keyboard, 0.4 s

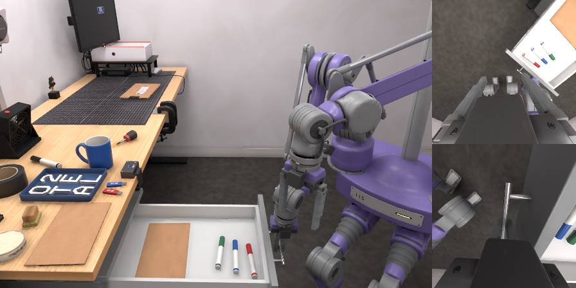R 203 783 812, -1 98 18, -100 -1 3, 12. L 193 497 621, 0 100 0, -69 0 73, 80. Camera 801, 0 44 90, 100 1 0

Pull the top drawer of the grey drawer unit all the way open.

R> a1 z14
